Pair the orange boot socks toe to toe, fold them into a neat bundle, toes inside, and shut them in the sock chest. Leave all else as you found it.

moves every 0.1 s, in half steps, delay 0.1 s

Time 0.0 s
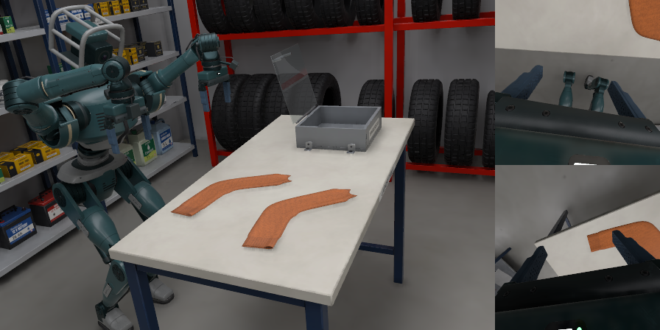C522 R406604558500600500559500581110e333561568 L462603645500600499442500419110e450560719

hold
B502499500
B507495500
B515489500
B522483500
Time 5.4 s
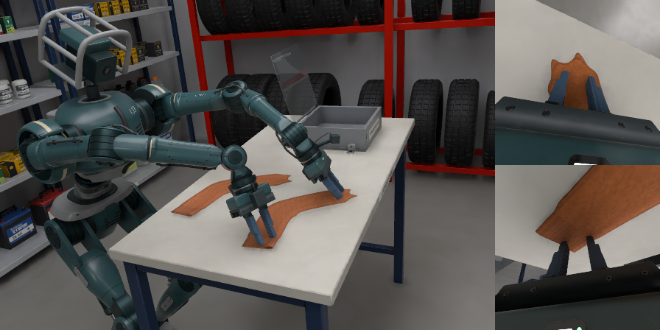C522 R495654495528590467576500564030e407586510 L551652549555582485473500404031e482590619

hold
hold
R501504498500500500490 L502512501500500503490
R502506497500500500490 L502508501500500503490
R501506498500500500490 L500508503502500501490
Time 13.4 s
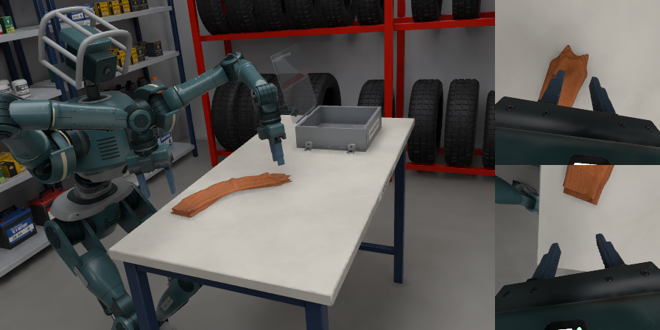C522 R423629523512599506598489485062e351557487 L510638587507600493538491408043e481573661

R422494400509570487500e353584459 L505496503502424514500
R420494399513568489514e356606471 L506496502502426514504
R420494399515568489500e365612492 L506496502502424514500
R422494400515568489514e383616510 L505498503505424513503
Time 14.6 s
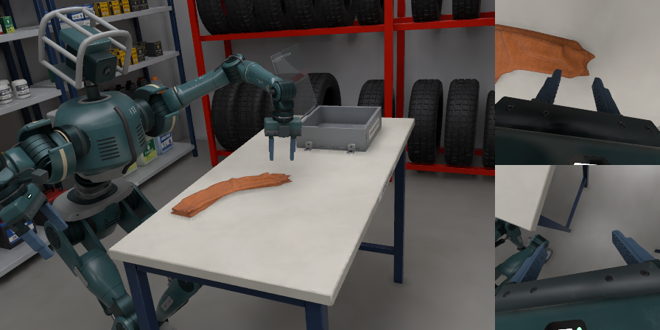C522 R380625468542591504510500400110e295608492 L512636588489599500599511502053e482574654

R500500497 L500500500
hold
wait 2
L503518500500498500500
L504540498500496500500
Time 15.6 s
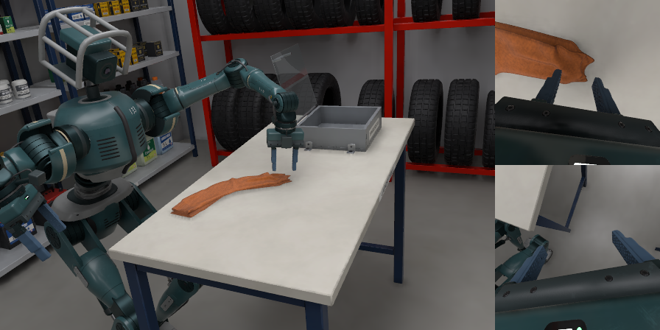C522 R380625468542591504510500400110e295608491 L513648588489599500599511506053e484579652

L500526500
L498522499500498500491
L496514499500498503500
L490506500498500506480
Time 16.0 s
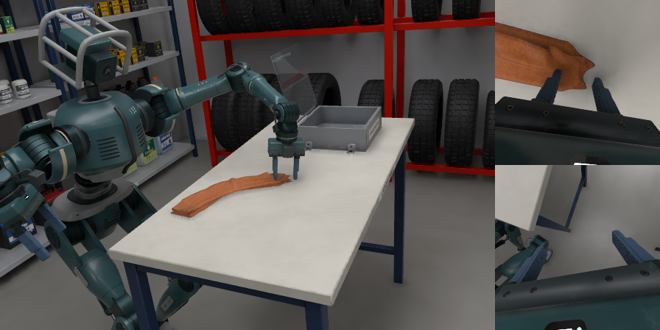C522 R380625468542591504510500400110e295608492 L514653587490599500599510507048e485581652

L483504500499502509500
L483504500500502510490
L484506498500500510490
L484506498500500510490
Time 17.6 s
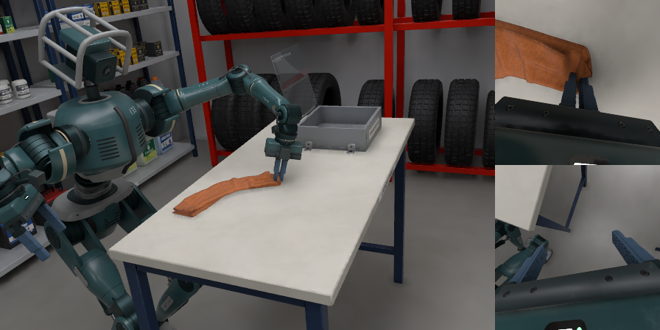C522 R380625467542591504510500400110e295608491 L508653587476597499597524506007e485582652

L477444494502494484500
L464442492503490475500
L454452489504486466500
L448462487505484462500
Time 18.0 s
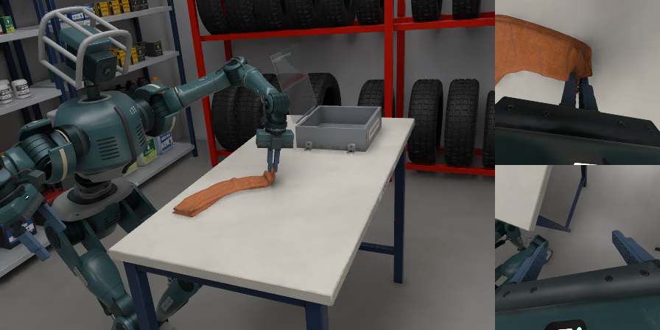C522 R380625468542591504510500400110e295608492 L501641586491600499599509512007e481572656

L443470484508482461500
L440478484509482460500
L439488486510482458500
L439498486513480458500e467442420
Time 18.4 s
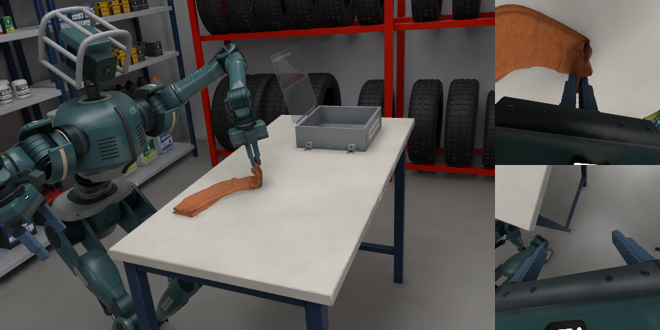C522 R380625468542591504510500400110e295608492 L489636582521598506594478525006e476560649

L440510484515480459500e462448399
L440520484513482460500
L446532486513484465500
L454544489511486471500
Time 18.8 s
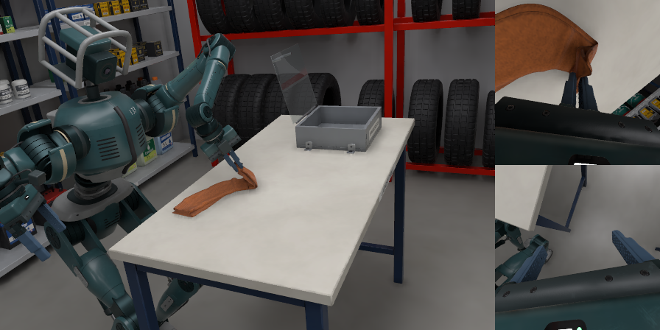C522 R380625468542591504510500400110e295608491 L475639579548585520579448533006e468552625

L469550492508490481500
L481548496505494489508
L491526499
L494504498501500498510
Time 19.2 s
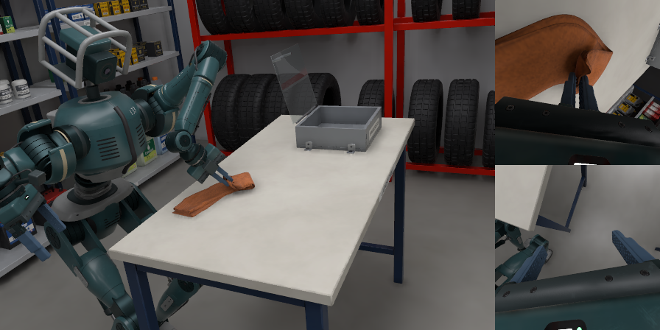C522 R380625467542591504510500400110e295608491 L469649577557577529569436534014e464557611

L492494497500500500500
L487494493498500503500
L481500489490500517497
L472506485484500533491
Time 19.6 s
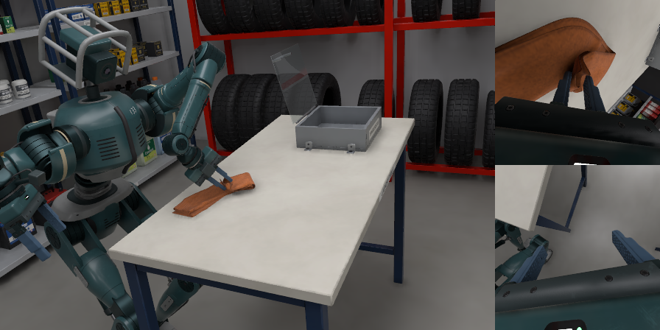C522 R380625467542591504510500400110e295608491 L467648576556578528570438535022e465556612

L467508484481500540500
L464508482481500540503
L461506482483500534500
L463502483487500528500
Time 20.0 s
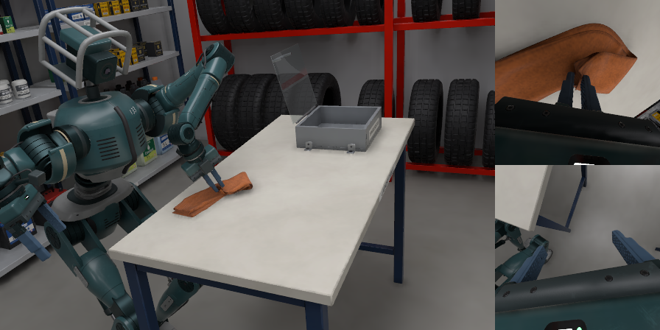C522 R380625468542591504510500400110e295608491 L460649572531594515584466542016e472560622

L477500488494500515500
hold
hold
hold
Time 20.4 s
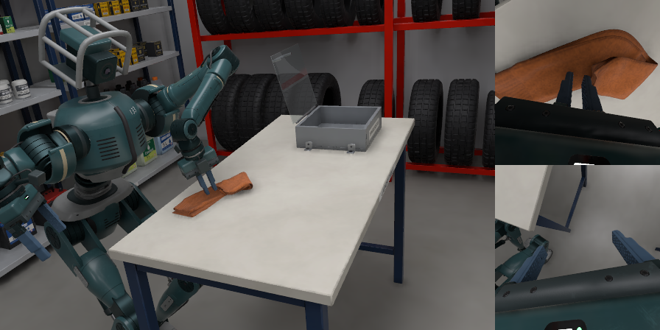C522 R380625468542591504510500400110e295608491 L456649570522597511587476543016e474562623

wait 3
L494478498499500502503e493484507
L487454493498498503508
L482438484498494503500
L477436474497488505513
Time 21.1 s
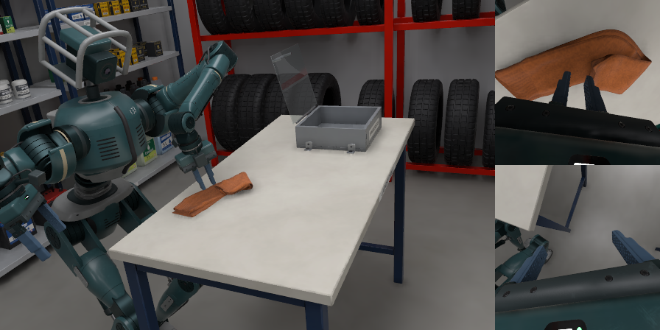C522 R380625468542591504510500400110e295608491 L453641569520597510586478545024e471557625

L466450451493472507500
L457472433491456509516
L457494423494446508500
L461510420494444508508
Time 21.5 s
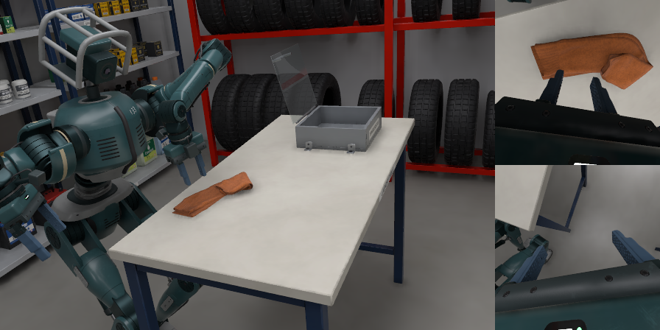C522 R380625468542591504510500400110e295608491 L445634555511599510570485570049e466556615

L468514435495456507500
L478512455497470505500
L489506477496484502500
hold
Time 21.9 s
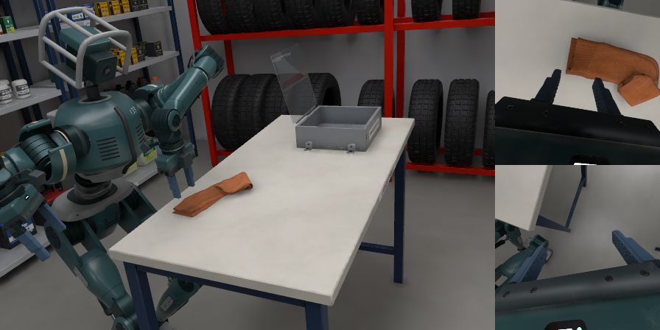C522 R380625467542591504510500400110e295608491 L440636545505599509551489585054e463559606

hold
L502500501500500500500
hold
L500510503
L499528504500504500500e501504496
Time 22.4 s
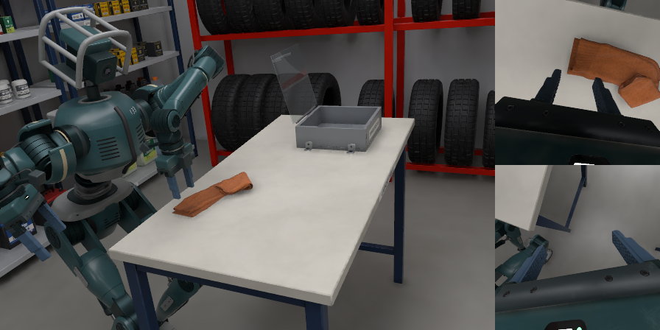C522 R380625468542591504510500400110e295608491 L440636545505599509551490586054e463559606

L499546509
L497556510500506500500
L499554509
L498540506500502500500
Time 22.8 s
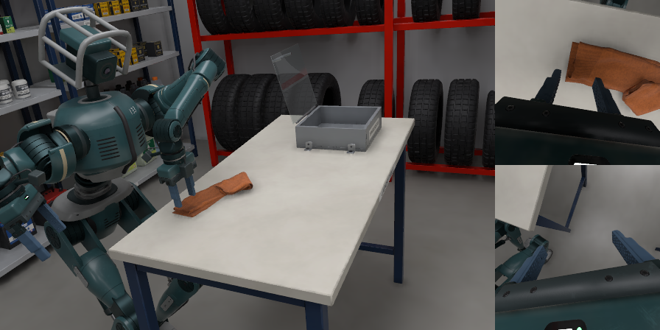C522 R380625468542591504510500400110e295608492 L440647547506599509554490584054e464562604

L499530504500502500500
L500526503
L500518503501500498489
L504508505504500498500
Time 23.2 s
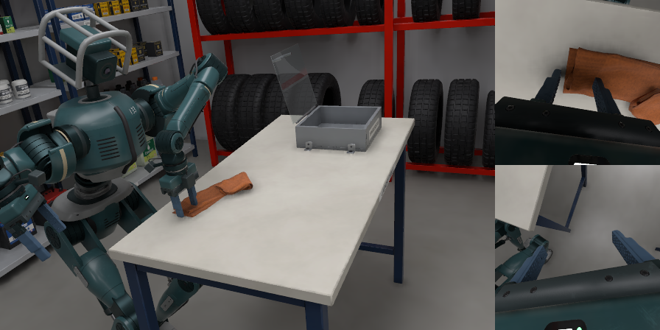C522 R380625468542591504510500400110e295608492 L440653547506599509554490583054e464564603

L507504510507500497479
L511504515508500496500
L511504515509500494490
L511504515509500494490
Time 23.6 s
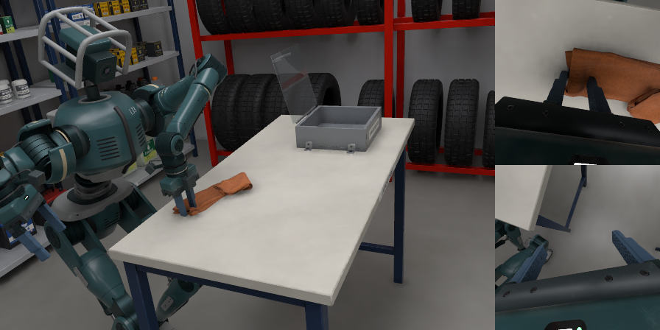C522 R379625468542591504510500400110e295608492 L440653549508599512555486583029e464564602

L511504515508498496490
L510506517508498496490
L510506514509500494491
L508506513509500494492
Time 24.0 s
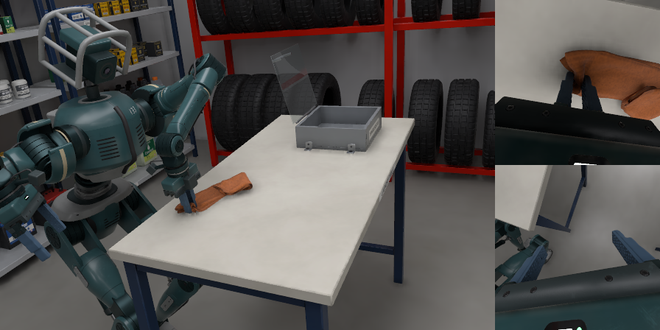C522 R380625468542591504510500400110e295608492 L442653551511598517554480582012e463564602

L506504509508500496495
hold
hold
hold
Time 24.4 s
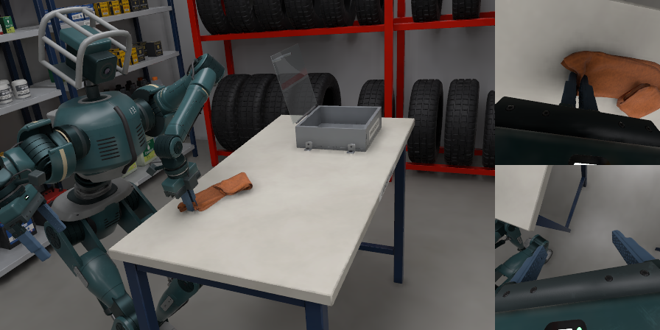C522 R380625468542591504510500400110e295608492 L443653552513597520553476581007e462564601

L505482506499502502500
L509458509496504502500
L515442510491506506500
L522440518486510510500
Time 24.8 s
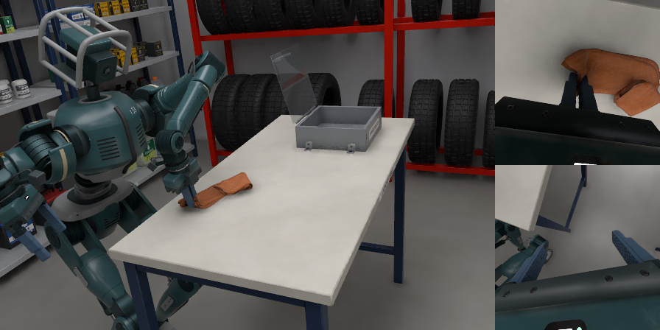C522 R380625468542591504510500400110e295608492 L444647553512598517555479580007e464560607

L531444525481516516500
L537452531478520521500
L540462533475522524500
L543468536474524526500
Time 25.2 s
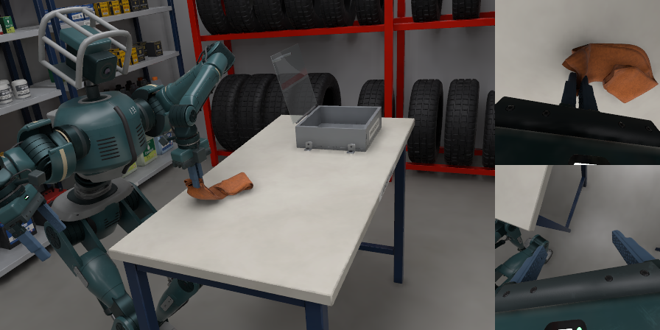C522 R380625468542591504510500400110e295608492 L451636559501600501567499574006e474560630

L547476538473526527500
L547484541475526529500
L547494541477526533500e521560591
L548504539478526534500
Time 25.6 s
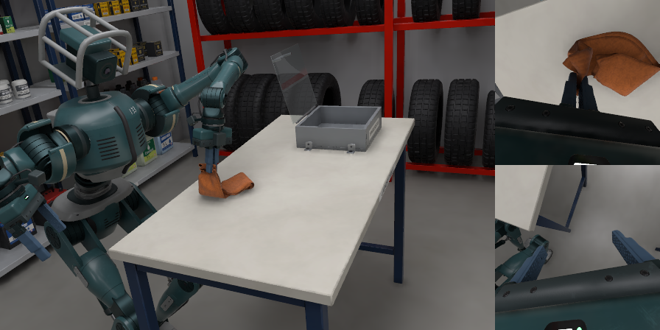C522 R380625468542591504510500400110e295608492 L461631568478596483577528558006e481572654

L547514538480526532500
L545524537482526532500
L540538533486524530490
L532548528489520526500
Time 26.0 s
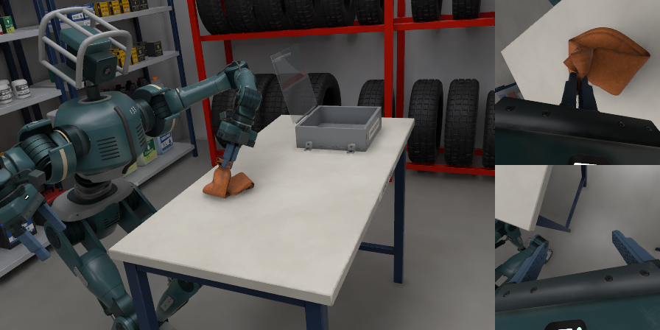C522 R380625468542591504510500400110e295608491 L471635577451584477576554537006e484585663

L522550518492514519500
L512546511496508509510
L507526505499502502509
L506504502500500500514
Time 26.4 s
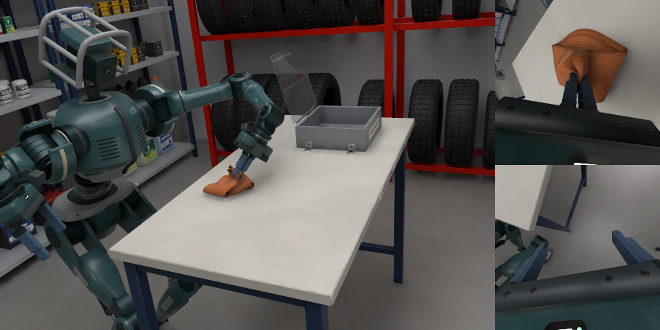C522 R380625467542591504510500400110e295608491 L475645580440576477571565527013e485592663

L508494503
L512494504502500497500
L523500506507500480497
L531506512513500465490
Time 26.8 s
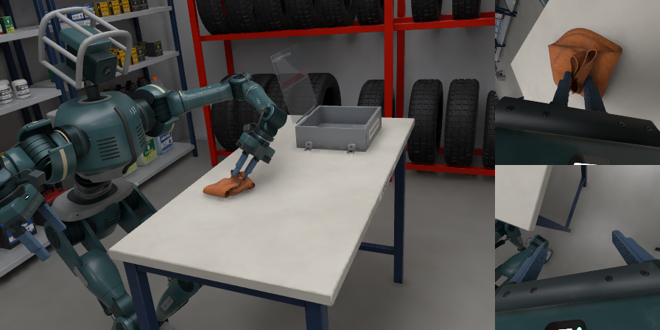C522 R380625468542591504510500400110e295608491 L478644581442578478573562528021e484590663

L534508514515500459496e495462497
L537508514515500459504e496464492
L541504515514500463500
L541502515511500471500
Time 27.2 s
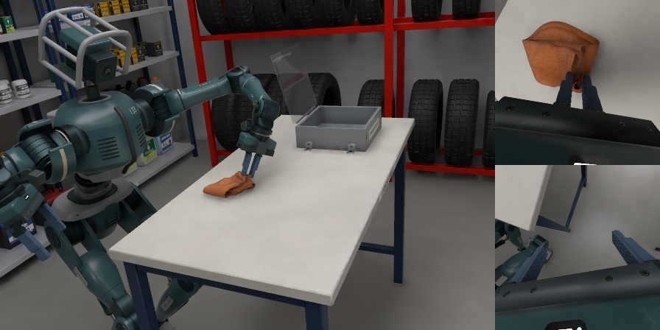C522 R380625467542591504510500400110e295608491 L486646584468594488588534533016e483584662

L526500509506500485500
hold
hold
hold
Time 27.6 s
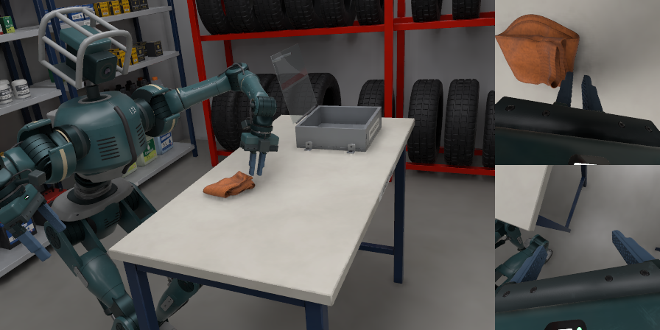C522 R380625468542591504510500400110e295608491 L490646586477597491591524535016e483583662

L504476501500502497503
L509448504500502497506
L512428504495506497500
L509418501487514493503
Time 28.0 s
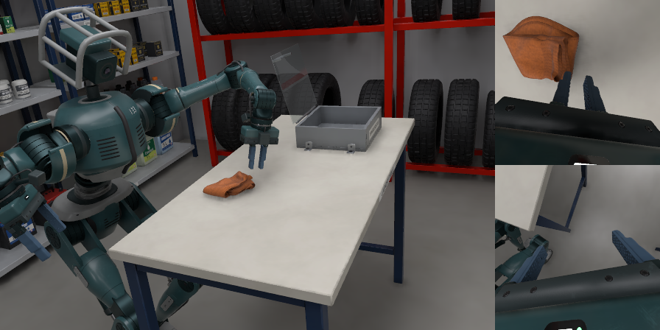C522 R380625468542591504510500400110e295608491 L492636586479597490592523532022e482580663

L496406495475526490500
L483400490463538486500e483484542
L472408485454548482500e481492548
L465416480450552477504
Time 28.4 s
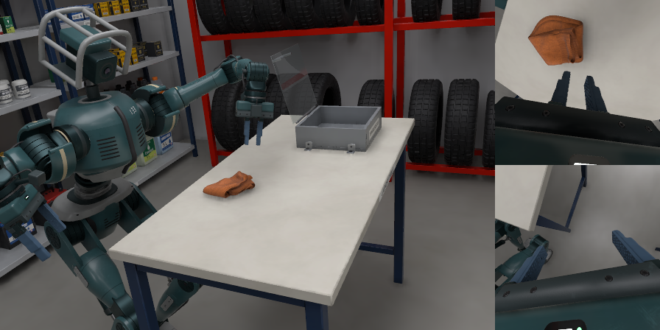C522 R380625468542591504510500400110e295608492 L489615584485594470599516500025e478577672

L462418480451552472500
L461418479449550468500
L461418479450548464500
L461418482450546460503
